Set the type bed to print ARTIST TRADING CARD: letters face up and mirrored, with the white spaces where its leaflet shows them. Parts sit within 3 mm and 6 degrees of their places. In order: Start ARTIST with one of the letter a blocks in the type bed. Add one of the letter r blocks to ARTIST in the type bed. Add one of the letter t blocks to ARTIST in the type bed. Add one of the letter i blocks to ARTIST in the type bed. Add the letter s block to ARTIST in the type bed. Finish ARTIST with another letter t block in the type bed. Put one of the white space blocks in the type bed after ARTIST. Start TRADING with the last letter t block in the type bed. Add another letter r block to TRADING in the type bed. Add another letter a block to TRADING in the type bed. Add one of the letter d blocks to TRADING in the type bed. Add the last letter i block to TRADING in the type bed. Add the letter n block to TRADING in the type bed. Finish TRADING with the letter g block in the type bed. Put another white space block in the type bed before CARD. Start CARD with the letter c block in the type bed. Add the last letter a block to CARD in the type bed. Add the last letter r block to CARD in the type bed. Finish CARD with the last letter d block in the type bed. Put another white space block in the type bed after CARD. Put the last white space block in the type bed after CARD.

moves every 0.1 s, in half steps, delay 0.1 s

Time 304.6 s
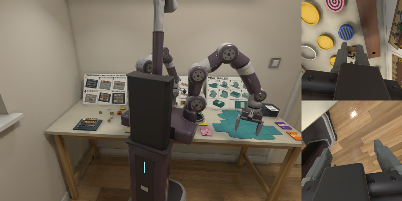C524 R637633439499600500590500455094e591525448 L541650560501600501550499587021e512534531

L361498504500492503500
L361498504500490503500
L361500504500490503500
L361500504500490503500
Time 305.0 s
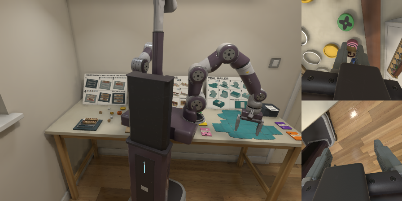C524 R637633439499600500590501455094e591525448 L511650561501600500544499590021e495529533

L361500504500490503500
L360500502501490504500
L360500500500490506500
L363498491498492504500
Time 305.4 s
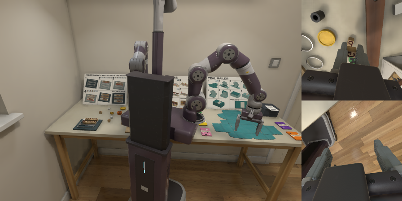C524 R637633439500600500590500455094e591525448 L481650561502600501537498593021e478528533

L365498479498492504500
L368500464500490506500
L371500450498490504500
L377500439498490504500
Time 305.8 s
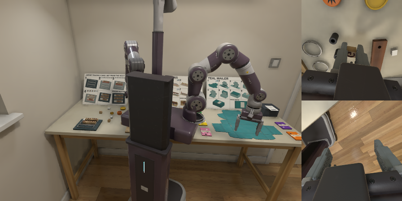C524 R637633439500600500590500455094e591525448 L452650555501600501530499595021e461528529

L379500435498490504500
L379498432497490503500
L381498431497490503500
L381500431497492503500
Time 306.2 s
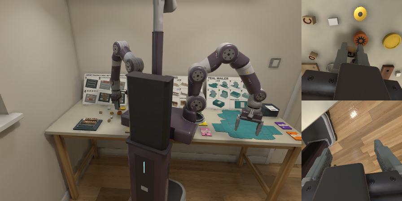C524 R637633438500600500590500455094e591525448 L426649541501600501523499597021e446529520

L381500431497492503500
L379498432498490504500
L379498432498490504500
L381500431497490503500
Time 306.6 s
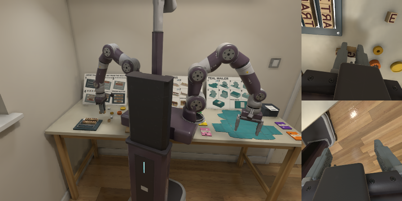C524 R636633438500600500590500455094e591525448 L400649526500600501516499599021e433534511

L382502432497490503500
L393508438497492503500
L408514446497494503500
L435514462499496501500
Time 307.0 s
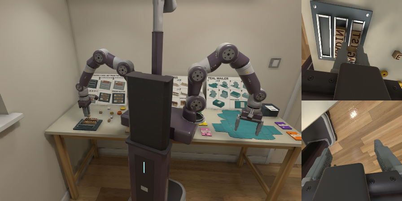C524 R636633438500600500590500455094e591525448 L376651512500600500510500600021e420543504

L461512479500496503500
L483508491
hold
hold
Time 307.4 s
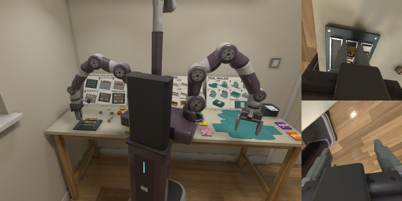C524 R636633438500600500590500455094e591525448 L368653507499600500507500600021e417546503

hold
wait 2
L503498503
hold
hold
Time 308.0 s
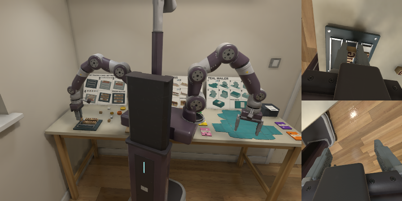C524 R636633438500600500590500455094e591525448 L368653508499600500507500600021e417546503

L501498501
hold
L501500501
L501508501
L501516501
L501518501
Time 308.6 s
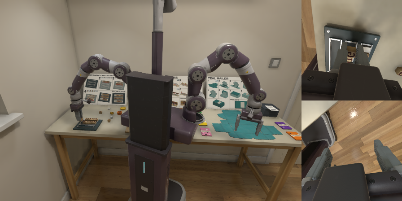C524 R636633438500600500590500455094e591525448 L368655508499600500507500600021e416547503

L503514500
L506508500
L508504500
L506504500
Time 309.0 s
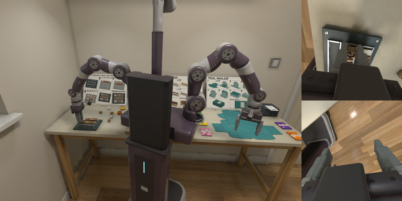C524 R636633438500600500590500455094e591525448 L369658508499600500507500600021e416549503

L503508500
L500510500
L499508501
hold
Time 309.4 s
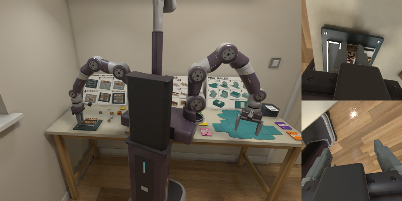C524 R636633438500600500590500455094e591525448 L369660508499600500507500600021e415550503

hold
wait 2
L503500500500500500514
L503500500500500500504
L500496500
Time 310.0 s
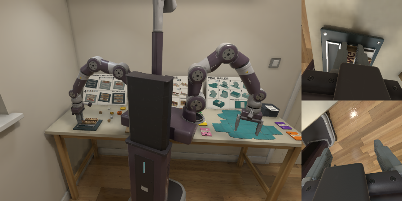C524 R636633438500600500590500455094e591525448 L369660508499600500507500600035e415550503

L500478500
L503462503500502500500
L511464515500510500500
L520474533499520499500
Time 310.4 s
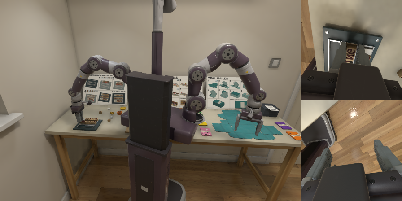C524 R636633438500600500590500455094e591525448 L369655508499600500509500600025e418546504

L535486561499538499500
L548496584500554500510
L560500602500564500500
L564498612500572500500
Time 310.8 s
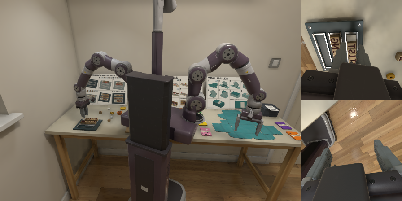C524 R636633438500600500590500455094e591525448 L378653523499600499540501591035e423542513

L567498615501576499500
L565500617501576499500
L567500615501574499500
L566500614501572499500
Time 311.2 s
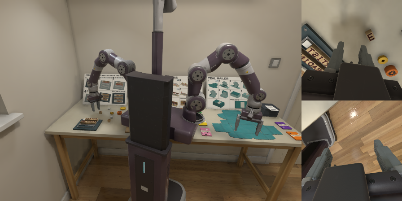C524 R636633438500600500590500455094e591525448 L392653548499600499583502555035e431542528

L560508605501568499500
L551518589501558499500
L538518564501540499500
L521514537503524500500
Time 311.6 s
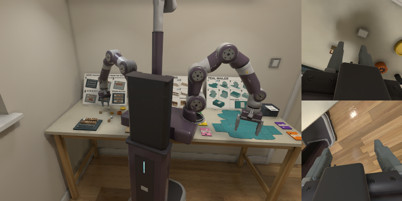C524 R637633439500600500590500455094e591525448 L404655570499600499599501511035e437545539

L509508516503512500500
hold
L501498501
hold
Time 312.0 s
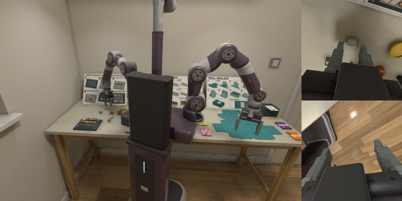C524 R636633439500600500590500455094e591525448 L406657573499600500600501503035e437546541

L500500500
L501514499500498500500
L501530499500496500500
L501530499
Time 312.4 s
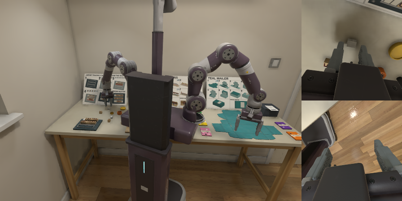C524 R637633439500600500590500455094e591525448 L406660573499600500600501505035e437548542

L499524499
L500514500
L501506499
hold
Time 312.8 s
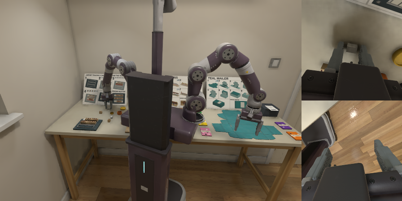C524 R636633439500600500590500455094e591525448 L406664573499600500600501505035e435551543

hold
L500498500500500500483
hold
hold
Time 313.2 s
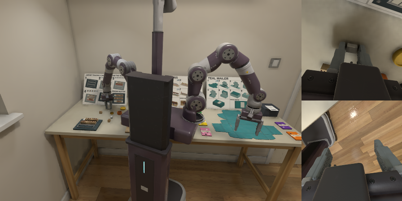C524 R636633439500600500590500455094e591525448 L406664573499600500600501505021e435551543

L501498499500500500495
L501492499
L501456499
L500422500
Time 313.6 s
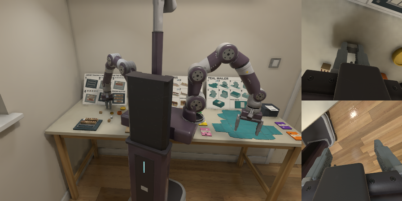C524 R636633439500600500590500455094e591525448 L406660573499600500600501505021e437548542

L501440499
hold
hold
hold
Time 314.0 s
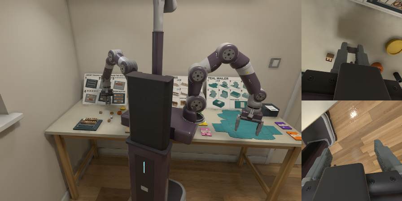C524 R637633439500600500590500455094e591525448 L406653573499600500600501505021e439544539

hold
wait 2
L500498497
L500498497
hold
